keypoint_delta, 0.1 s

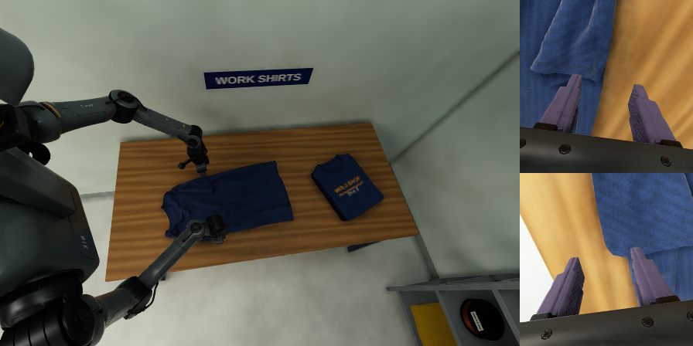R -101 1179 242, 0 100 0, -11 0 99, 54. L -215 1179 585, 0 100 0, -35 0 94, 53. Base. Camera 1271, 7 89 44, 100 -8 0

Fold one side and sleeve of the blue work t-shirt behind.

R500505500 L500505500
